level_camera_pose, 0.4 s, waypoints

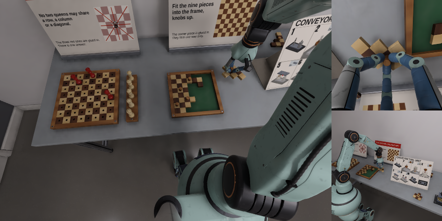R 304 540 416, 1 100 0, -83 0 56, 10, tips 0 -13 146, 12 6 146, -11 7 146. Base. Head -5 69. Camera 627, 0 93 36, 100 0 0
R576635354501600500417500556010t500500500i500500500m500500500 B500500500 E500500

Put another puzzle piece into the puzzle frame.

R555635341501600500450501586000t500509496i487495493m511492493
